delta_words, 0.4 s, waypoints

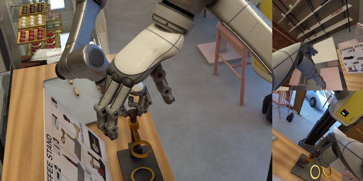R -57 705 884, 0 100 1, 97 0 23, 22, tips 15 31 134, 26 69 135, 7 70 135, -11 46 60. L -25 393 498, 0 100 0, 83 0 56, 104, tips 9 10 133, 25 -112 135, 7 -113 135, -11 -113 131. Base. Camera 899, -4 58 81, 100 7 0

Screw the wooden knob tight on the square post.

R left 1 down 1 cw 9 open 2t500499500i500501500m500501500r500500500 L near 1 B500500500
